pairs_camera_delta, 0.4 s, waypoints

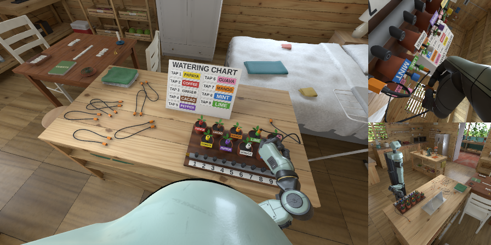R 408 90 641, 69 -43 58, -71 -58 40, 1, tips 23 41 129, 25 68 131, 8 54 75, -14 52 67. Base. Camera 1548, 0 -61 -79

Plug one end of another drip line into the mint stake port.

position x=-6 y=+11 z=+9 rotation rx=-0.1 ry=+0.5 rz=-1.9 grip=-1 thumb thumb_x=+0 thumb_y=+5 thumb_z=-2 index index_x=+1 index_y=-6 index_z=-4 middle middle_x=+0 middle_y=+0 middle_z=+0 ring ring_x=+0 ring_y=+0 ring_z=+0
